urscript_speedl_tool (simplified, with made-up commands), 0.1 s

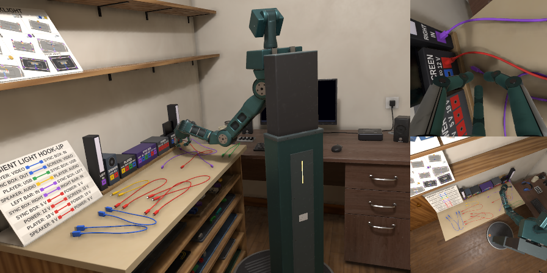R -197 553 2052, -15 80 58, 20 60 -78, 23, tips 0 -20 152, 17 10 153, -17 10 152. Base. Camera 1426, -2 25 97, 100 9 0

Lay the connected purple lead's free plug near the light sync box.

speedl(in_tool([-0.012, -0.030, 0.115, 0.00, 0.00, 0.00]), a=5)
rq_move(215)
set_thumb([0.000, 0.000, 0.000])
set_index([0.000, 0.000, 0.000])
set_middle([0.000, 0.000, 0.000])
set_base([0.000, 0.000, 0.00])
